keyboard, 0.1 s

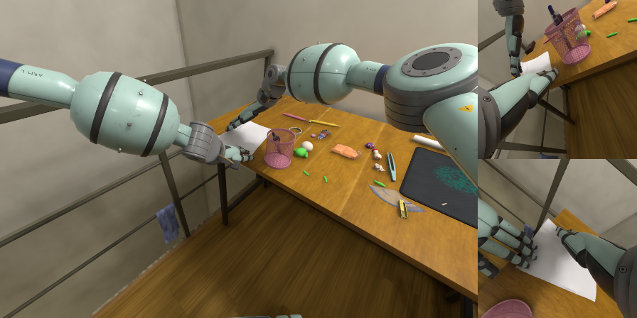R 45 355 559, 13 98 -15, -80 19 57, 29, tips 55 104 74, 27 143 97, 4 153 102, -18 144 97. L -21 400 416, 2 100 4, -41 5 -91, 29, tips 55 -104 74, 27 -144 97, 5 -153 102, -18 -145 97. Camera 1124, 0 63 78, 100 0 0

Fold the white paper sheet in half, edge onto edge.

R> a1 f4 w1 x1 L> x15
